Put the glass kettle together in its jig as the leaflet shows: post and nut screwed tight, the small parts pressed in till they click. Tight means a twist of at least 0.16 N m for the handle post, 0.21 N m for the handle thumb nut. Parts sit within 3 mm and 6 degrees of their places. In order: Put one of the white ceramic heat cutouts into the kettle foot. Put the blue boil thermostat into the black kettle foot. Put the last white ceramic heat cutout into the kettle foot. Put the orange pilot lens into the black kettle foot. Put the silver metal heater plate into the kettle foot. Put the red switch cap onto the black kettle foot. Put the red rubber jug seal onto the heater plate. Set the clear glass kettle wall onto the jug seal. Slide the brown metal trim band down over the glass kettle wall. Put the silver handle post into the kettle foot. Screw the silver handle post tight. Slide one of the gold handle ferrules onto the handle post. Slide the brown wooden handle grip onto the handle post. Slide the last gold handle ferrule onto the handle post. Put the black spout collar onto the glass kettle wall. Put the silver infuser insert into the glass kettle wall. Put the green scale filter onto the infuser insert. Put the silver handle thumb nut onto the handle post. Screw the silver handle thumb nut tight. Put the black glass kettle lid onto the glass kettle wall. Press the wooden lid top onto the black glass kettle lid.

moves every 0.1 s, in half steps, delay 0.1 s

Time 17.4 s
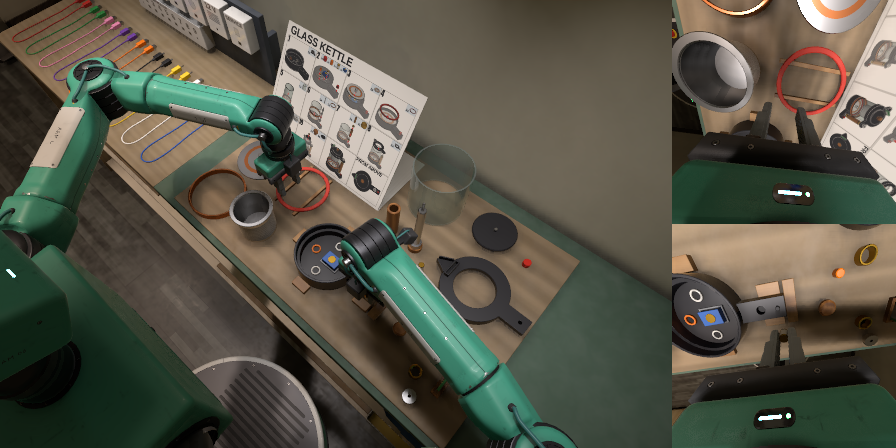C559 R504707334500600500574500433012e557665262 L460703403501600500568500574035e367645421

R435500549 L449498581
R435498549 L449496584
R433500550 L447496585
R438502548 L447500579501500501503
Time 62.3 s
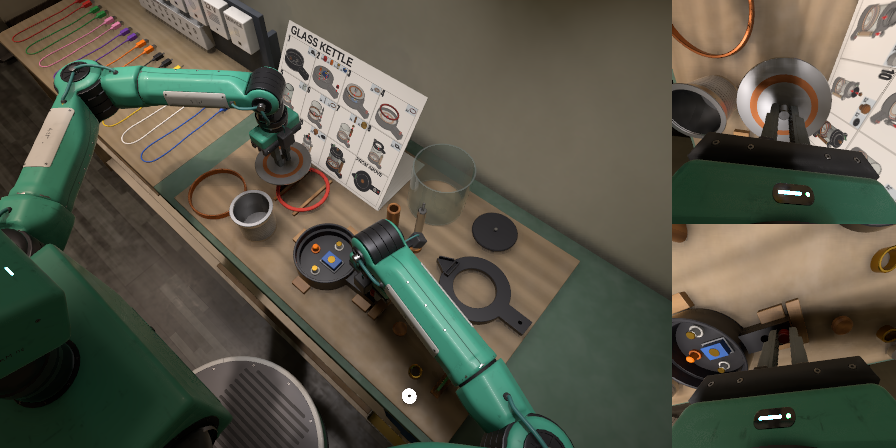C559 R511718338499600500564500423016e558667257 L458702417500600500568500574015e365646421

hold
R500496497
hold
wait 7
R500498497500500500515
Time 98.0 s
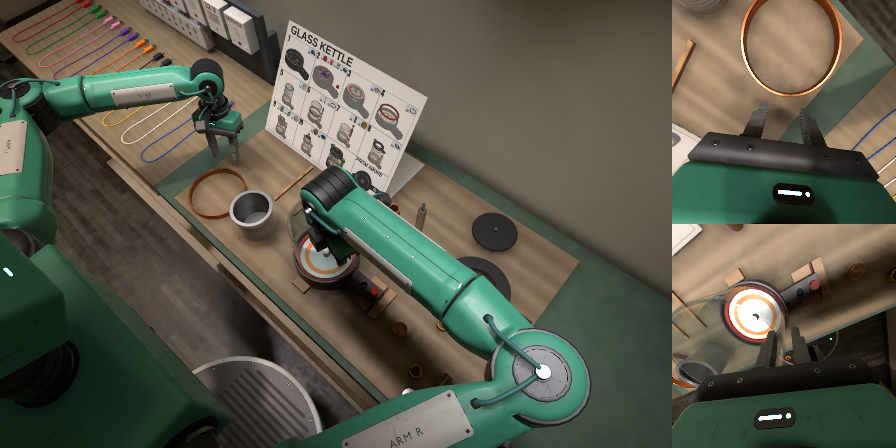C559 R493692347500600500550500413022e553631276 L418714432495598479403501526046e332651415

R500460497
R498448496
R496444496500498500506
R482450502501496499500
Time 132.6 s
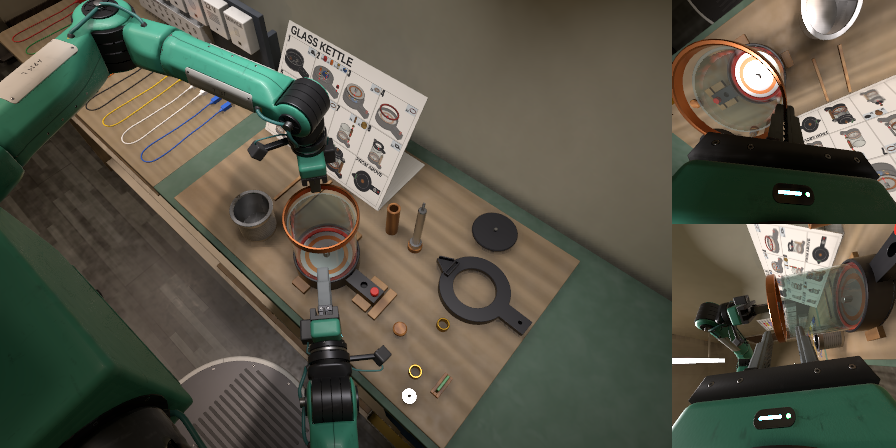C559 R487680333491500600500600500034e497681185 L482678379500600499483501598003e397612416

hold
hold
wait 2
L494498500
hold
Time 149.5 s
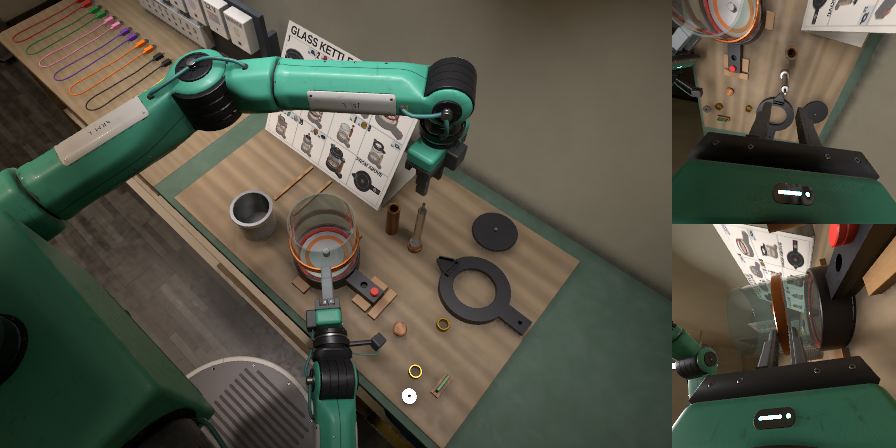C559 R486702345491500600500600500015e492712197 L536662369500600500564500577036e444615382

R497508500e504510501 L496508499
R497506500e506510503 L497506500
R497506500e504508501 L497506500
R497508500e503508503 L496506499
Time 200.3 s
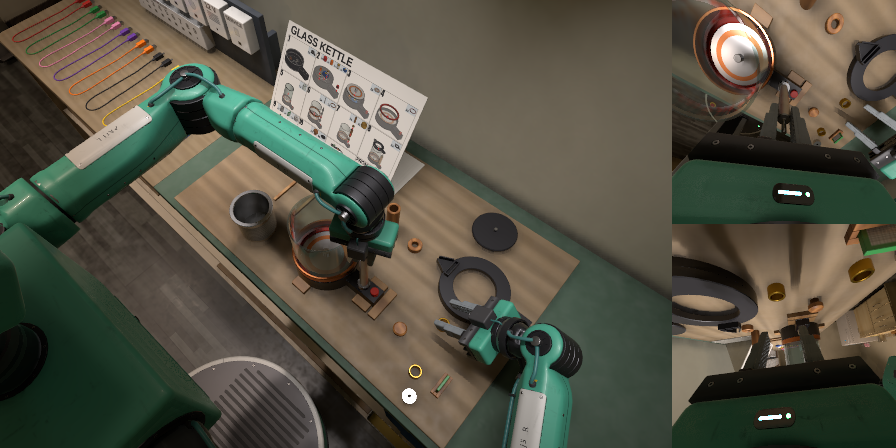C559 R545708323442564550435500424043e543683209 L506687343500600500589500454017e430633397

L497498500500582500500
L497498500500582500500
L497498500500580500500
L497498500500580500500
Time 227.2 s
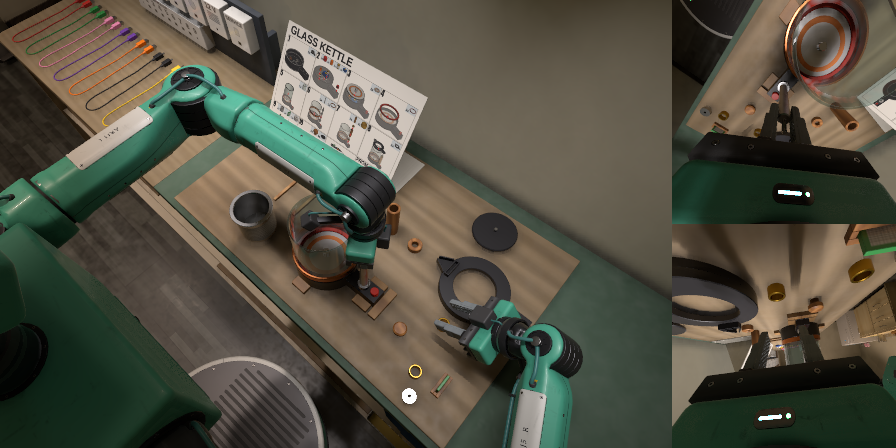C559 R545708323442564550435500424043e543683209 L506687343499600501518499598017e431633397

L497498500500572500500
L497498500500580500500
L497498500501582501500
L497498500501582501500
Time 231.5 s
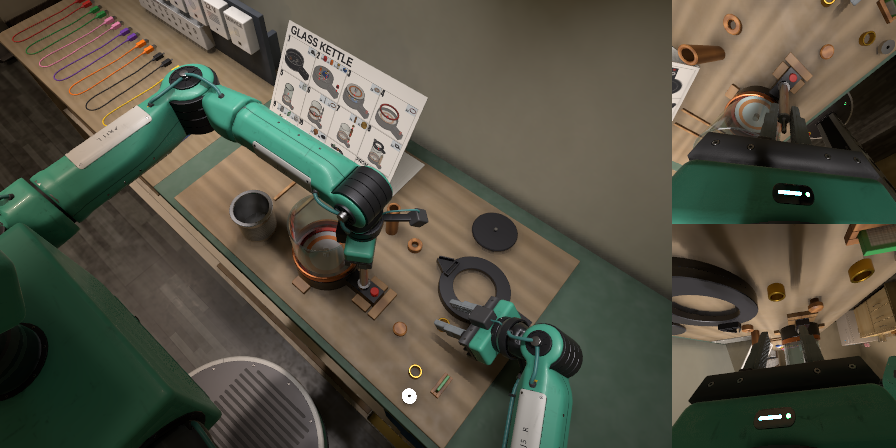C559 R545708323442564550435500424043e543682209 L506687343501600500483500402018e430633398

hold
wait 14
L497498500500500500515
L497498500500500500511
hold
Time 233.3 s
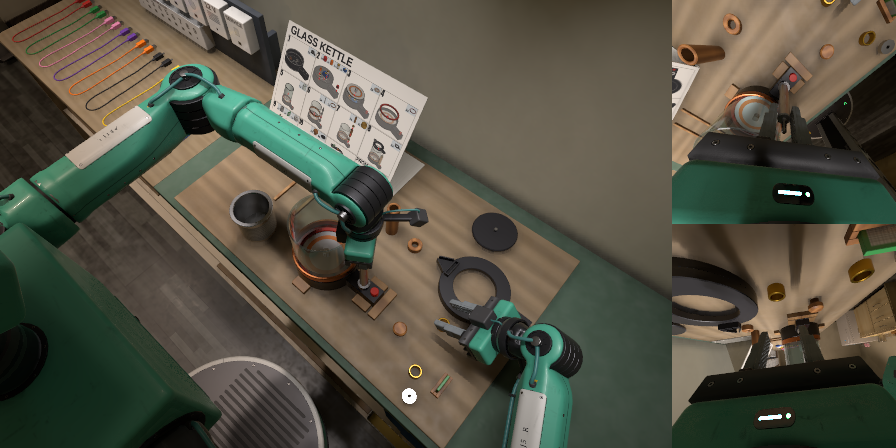C559 R545708323442564550435500424043e543683209 L506687343501600500483500402032e430633398

hold
hold
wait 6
L497498500500486500500
L497498500500462500500
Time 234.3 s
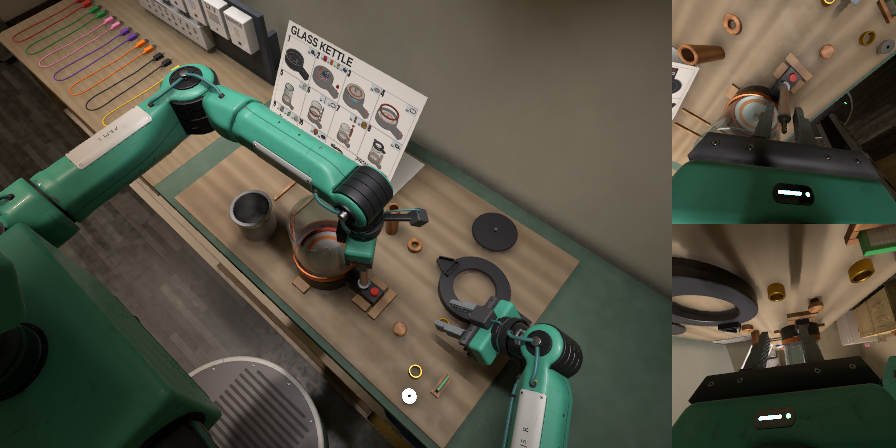C559 R545708323442564550435500424043e543682209 L506687343501600500486500401028e430633398

L496498499499444499500
L496498499499438499500
L497498500500436500500
L500498500500436500500
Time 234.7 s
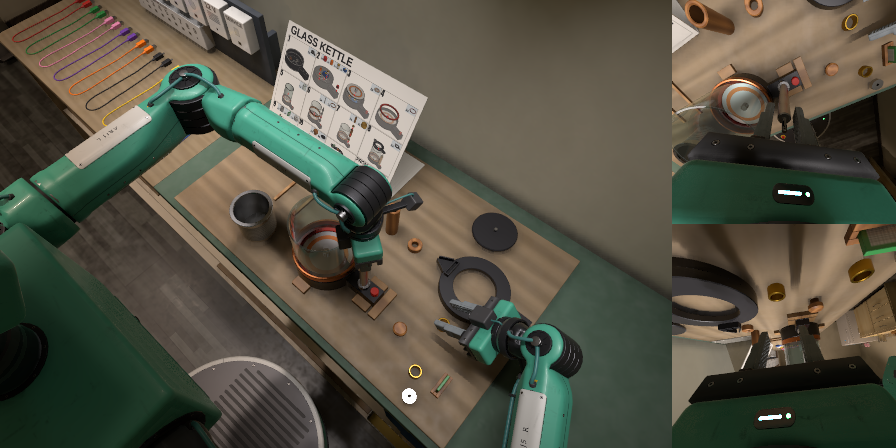C559 R545708323442564550435500424043e543682209 L506687343501600500530500405028e430633398

L499498499499438499500
L497498500499438499500
L496498502500438500500
L497498500499438501500
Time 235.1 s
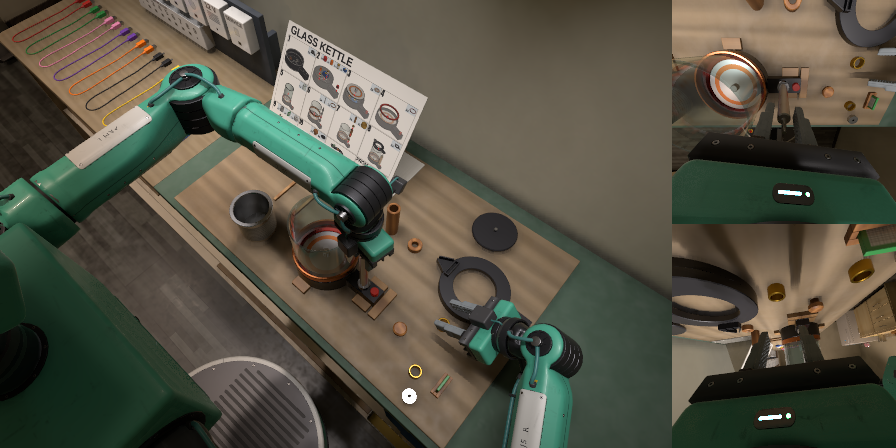C559 R545708323442564550435500424043e543682209 L506687343501600500570499428028e430633398

L496498499497438500500
L496498499499438499500
L497498500500438500500
L497498500500438500500
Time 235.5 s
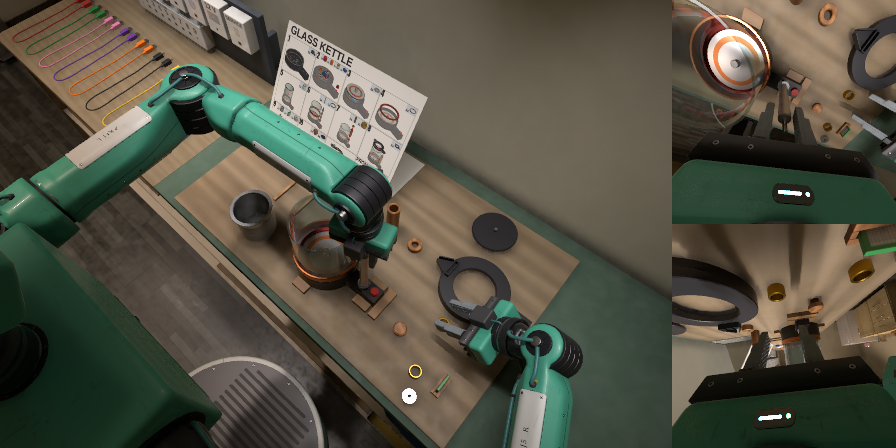C559 R545708323442564550435500424043e543683209 L506687343501600500594499467028e430633398

L499498499500438500500
L497498500499438499500
L497498500499438499500
L497500500500438500500
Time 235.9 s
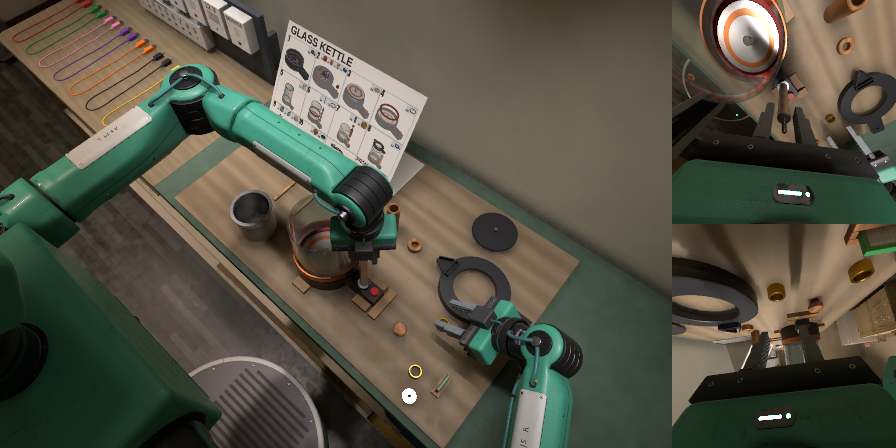C559 R545708323442564550435500424043e543683209 L506687343502600499599498512028e430633398

L497498500500436500500
L497498500499438499500
L497498500499438499500
L496498499500438500500
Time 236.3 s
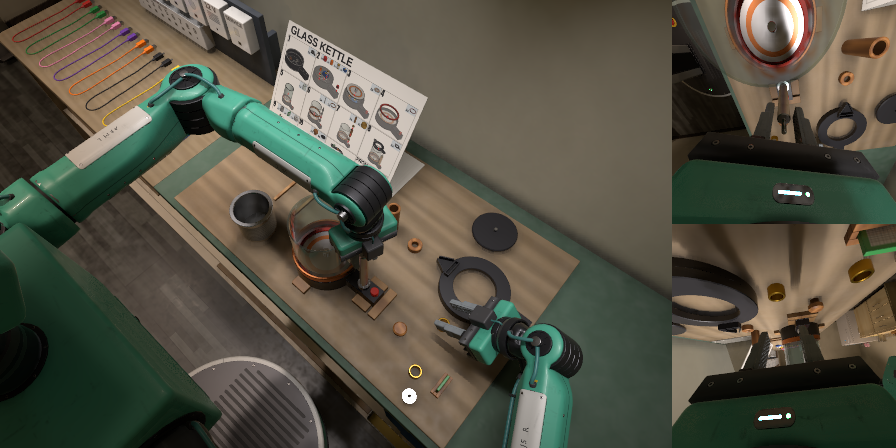C559 R545708323442564550435500424043e543683209 L506687343502600500583499556028e430633398

L496498499500438500500
L497498500500438500500
L497498500499438499500
L497498500499436499500
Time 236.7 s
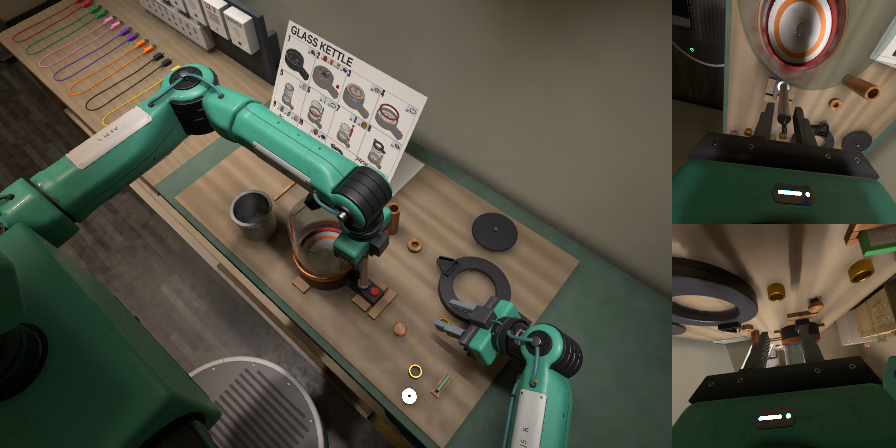C559 R545708323442564550435500424043e543682209 L506687343502600500549499587028e430633398

L497498500499438499500
L499498499500452500500
L499498499500476500500
hold
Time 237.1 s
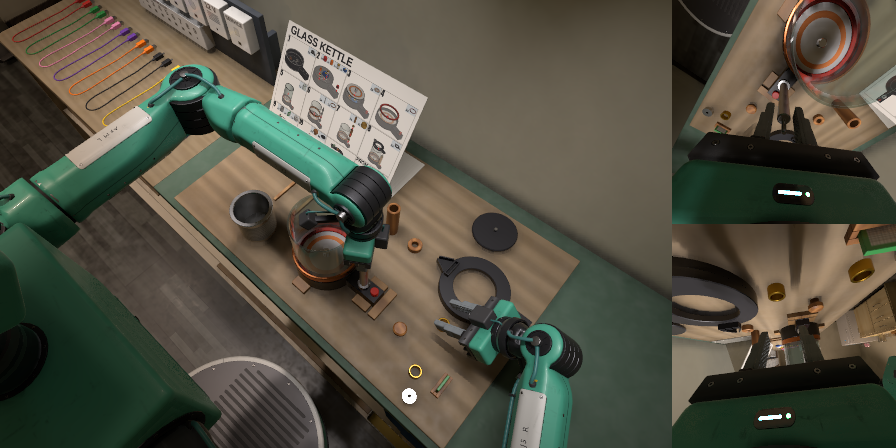C559 R545708323442564550435500424043e543682209 L506687343502600500517499598028e430633398

hold
hold
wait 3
L497498500500500500496
hold
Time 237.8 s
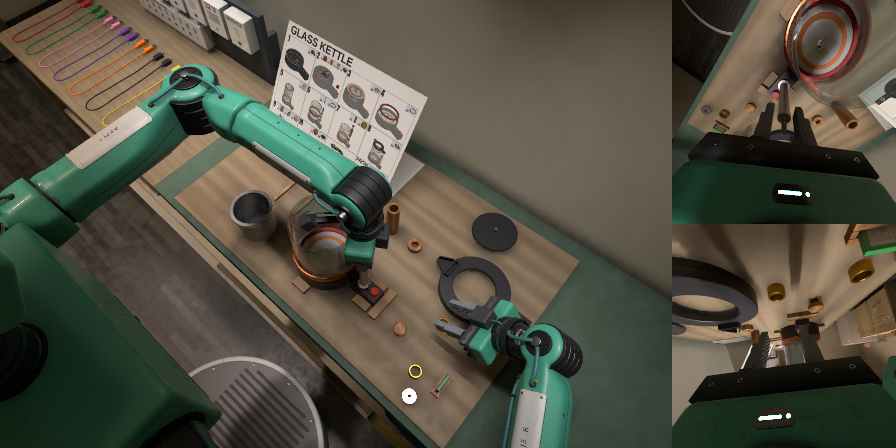C559 R545708323442564550435500424043e543683209 L506687343502600500517499599024e430634398

L497498500500500500496
hold
L496498499500500500496
hold
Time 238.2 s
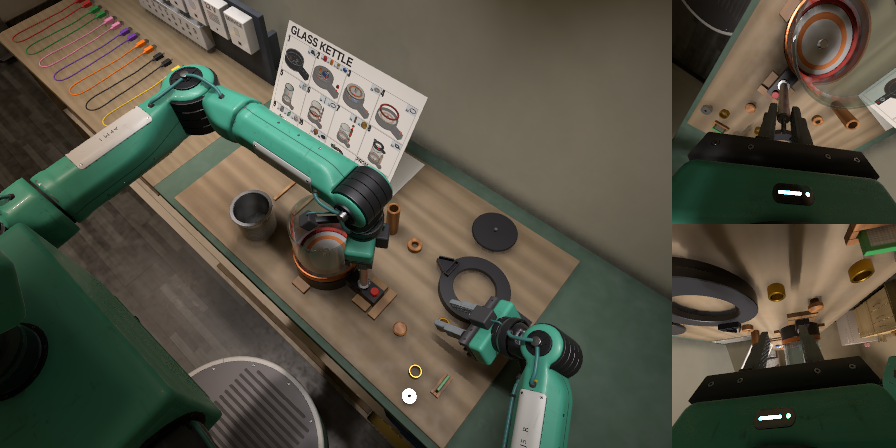C559 R545708323442564550435500424043e543683209 L506687343502600500517499599018e430634398

L497498500500500500496
hold
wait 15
L497498500500508500500
L497498500500520500500
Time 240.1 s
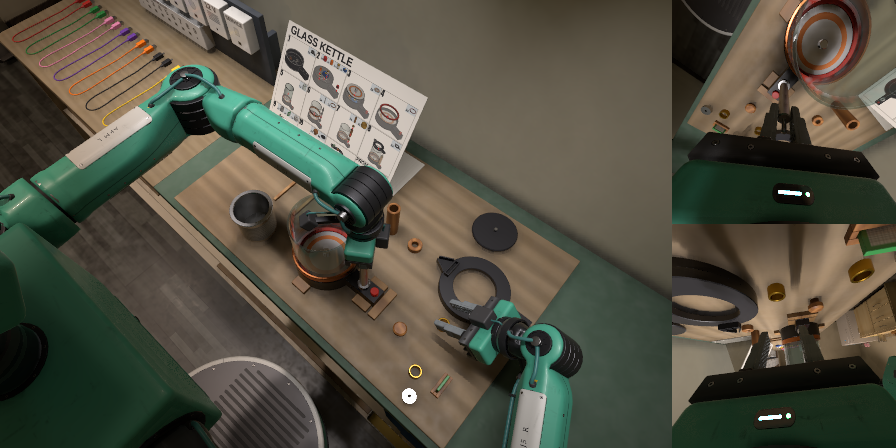C559 R545708323442564550435500424043e543683209 L506687343502600500519500598017e430634398

L497498500500528500500
L497498500500530500500
L497498500500532500500
L497498500500532500500
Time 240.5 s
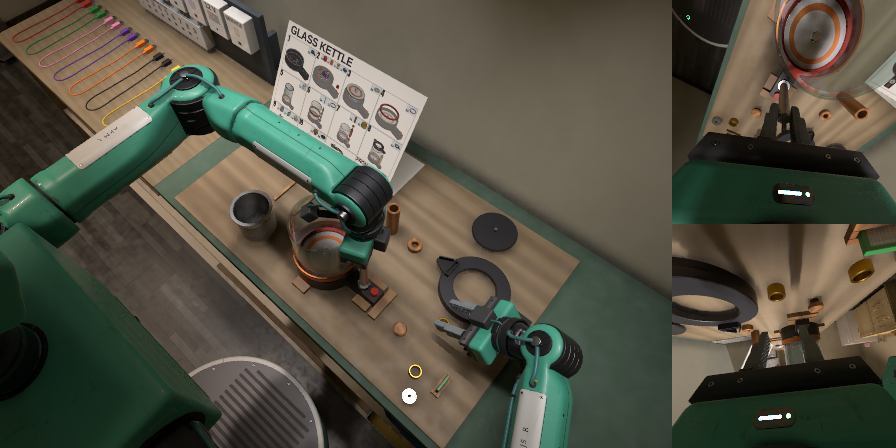C559 R545708323442564550435500424043e543683209 L506687343502600500540500592017e430634398

L497498500501532499500
L497498500501532499500
L497498500500530500500
L497498500500530500500
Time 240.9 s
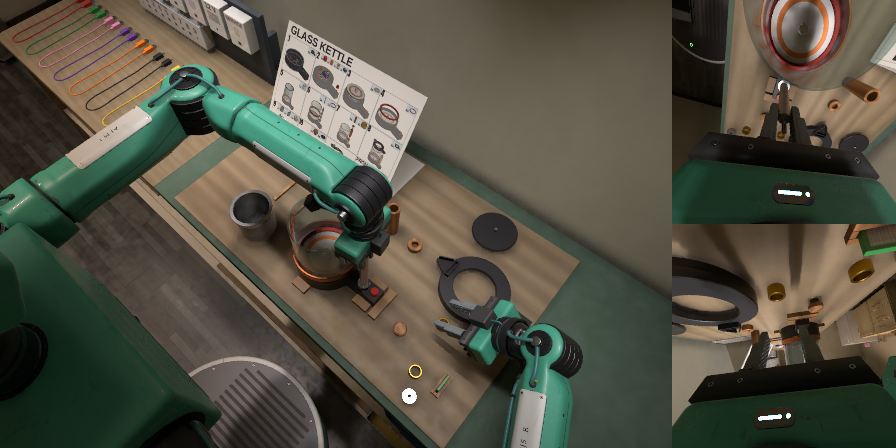C559 R545708323442564550435500424043e543683209 L506687343502600499560500580017e430634398

L496498499501530499500
L497498500501532499500
L497498500501532499500
L497498500501530499500
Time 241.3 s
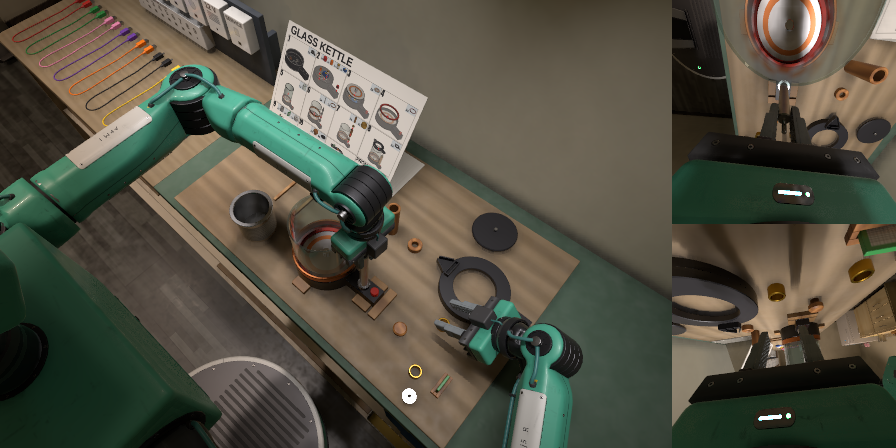C559 R545708323442564550435500424043e543683209 L506687342502600499577499564017e430634398

L497498500503530500500
L497498500503532500500
L497498500501532499500
L497498500500530500500
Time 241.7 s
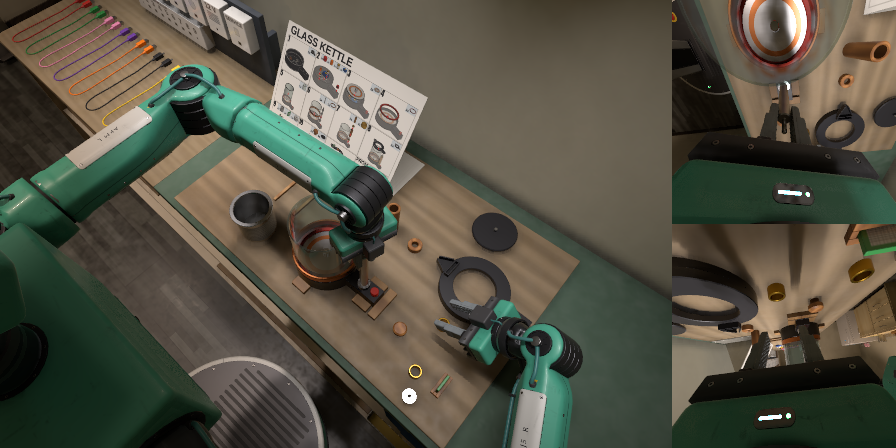C559 R545708323442564550435500424043e543683209 L506687342501600500590499544017e430633398

L497498500500524500500
hold
hold
hold
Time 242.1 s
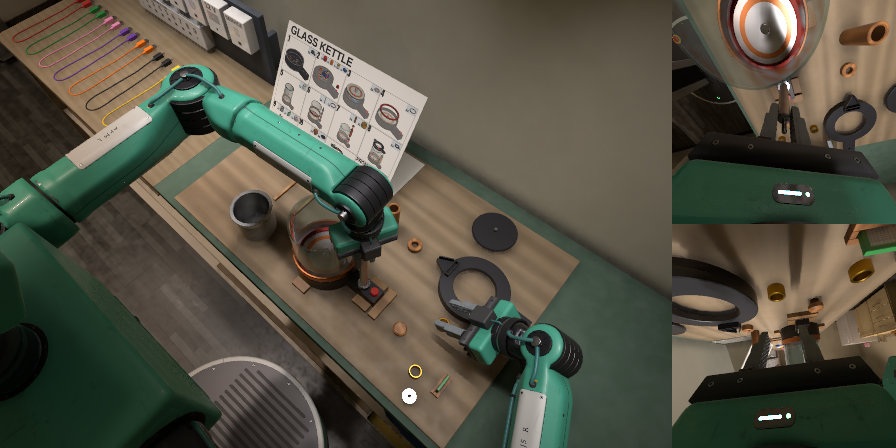C559 R545708323442564550435500424043e543682209 L506687342501600499594499534017e430634398

L497498500501518499500
L497498500501546499500
L497498500501566499500
L497498500501574499500
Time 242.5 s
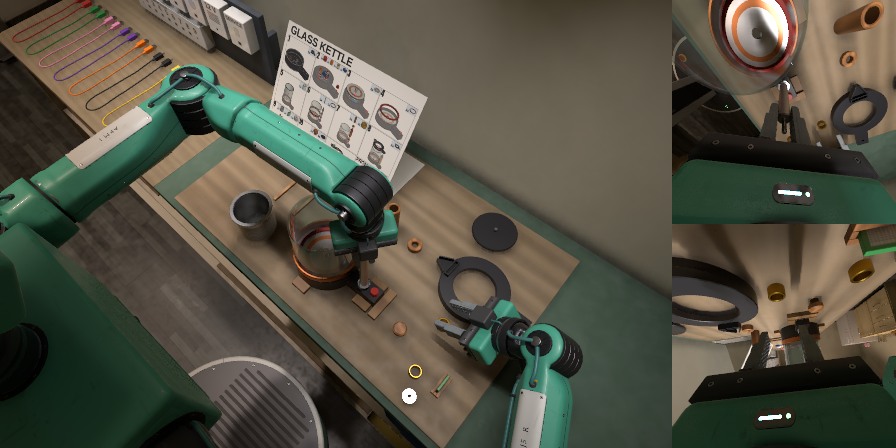C559 R545708323442564550435500424043e543683209 L506687342501600499600499506017e430633398

L497498500501576499500
L497498500501576499500
L497498500501576499500
L497498500501574499500
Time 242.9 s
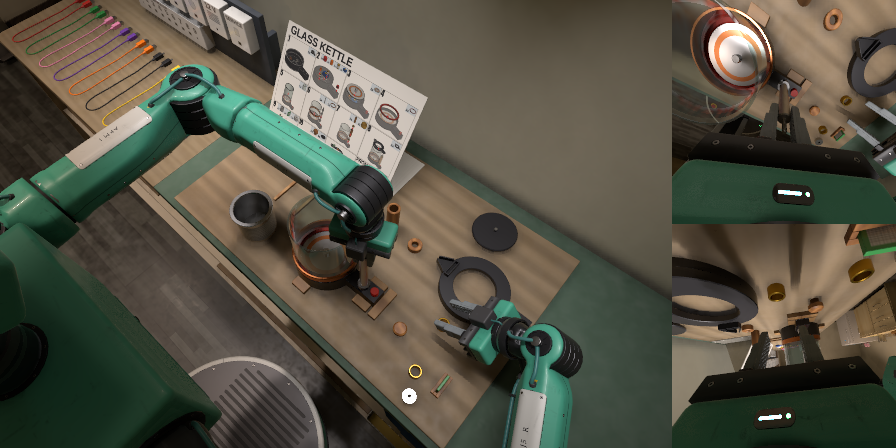C559 R545708323442564550435500424043e543683209 L506687342501600499588499452017e430633398

L497498500501576499500
L497498500501576499500
L497498500501576499500
L497498500501574499500
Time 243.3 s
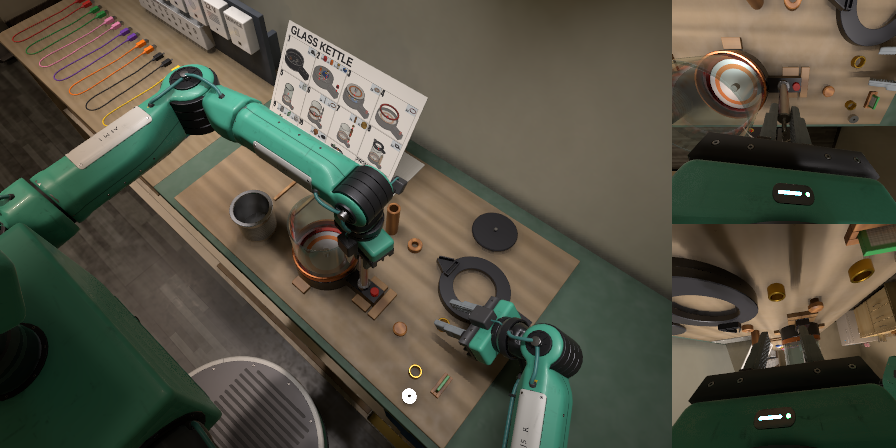C559 R545708323442564550435500424043e543683209 L506687343501600499549499413017e430633398

L497498500501576499500
L497498500501576499500
L497498500501574499500
L497498500501558499500
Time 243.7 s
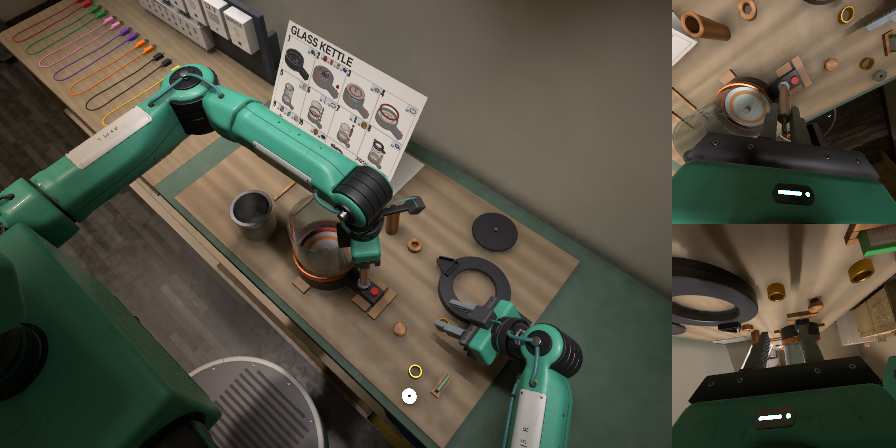C559 R545708323442564550435500424043e543683209 L506687343501600500496500400017e430633398

L497498500501530499500
hold
hold
L497498500500500500515
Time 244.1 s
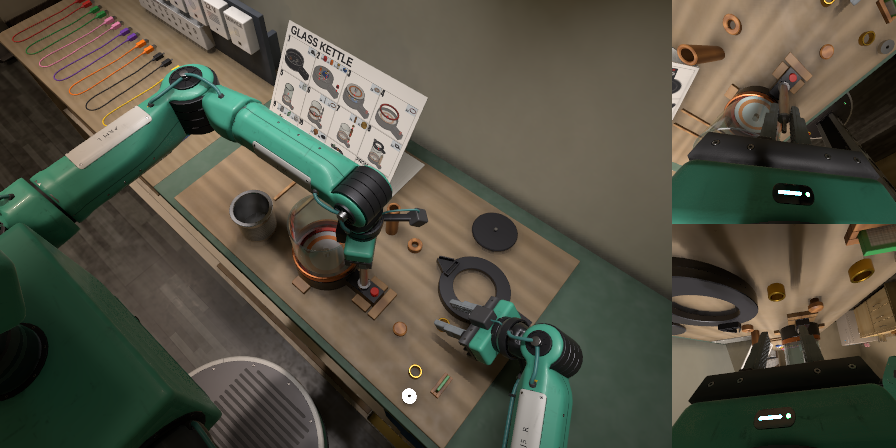C559 R545708323442564550435500424043e543683209 L506687343501600500483500402017e430633398

L497498500500500500511
hold
hold
hold
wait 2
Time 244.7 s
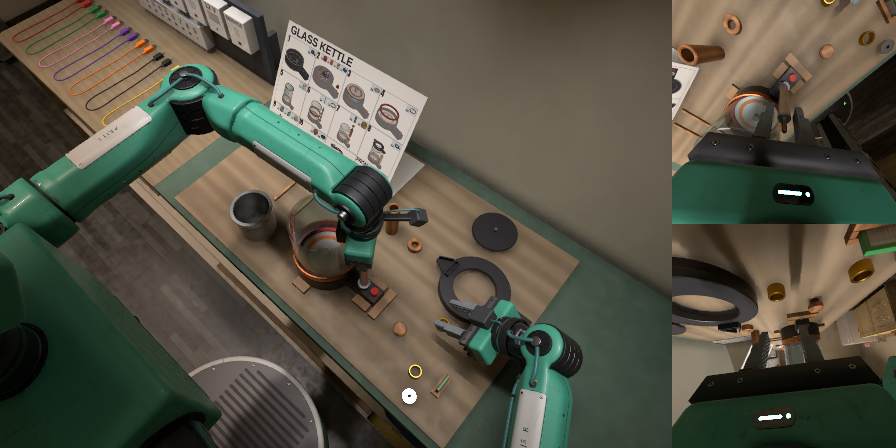C559 R545708323442564550435500424043e543682209 L506687343501600500483500402028e430633398

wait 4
L497498500500486500500
L497498500500462500500
L497498500499444499500
L496498499499438499500
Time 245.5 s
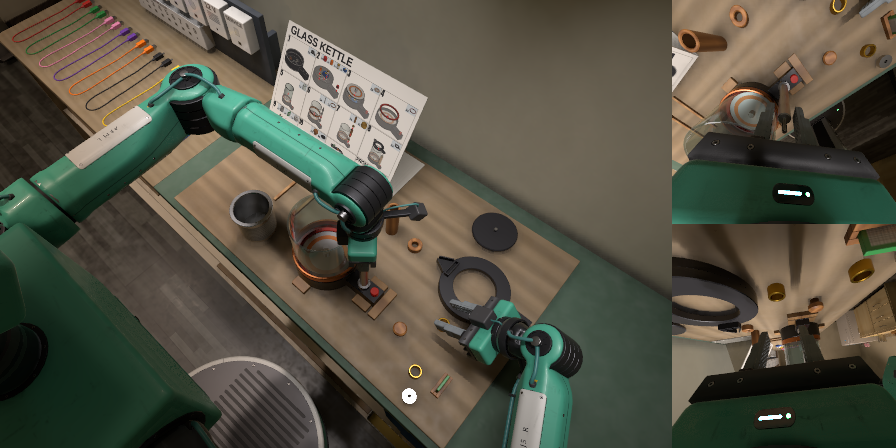C559 R545708323442564550435500424043e543682209 L506687343501600500507500400028e430633398

L496498499500438500500
L499498499500438500500
L499498499499438499500
L497498500499438499500
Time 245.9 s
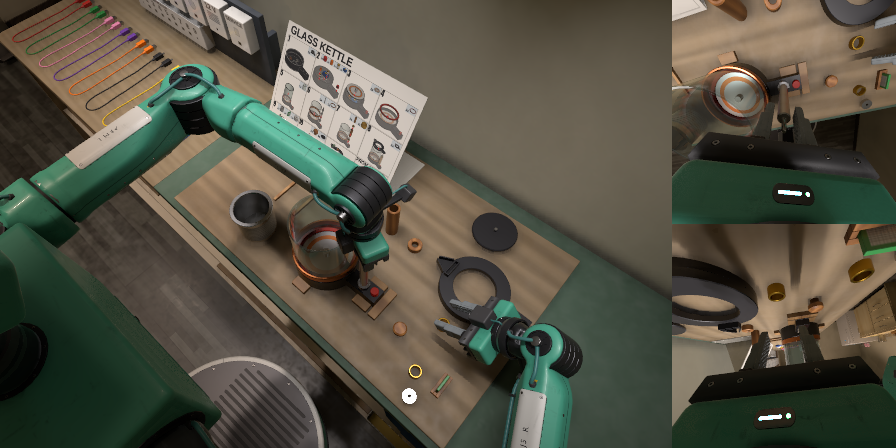C559 R545708323442564550435500424043e543682209 L506687342502600500551499414028e430633398

L496498502500436500500
L497498500499438501500
L497498500497438500500
L497498500499438499500
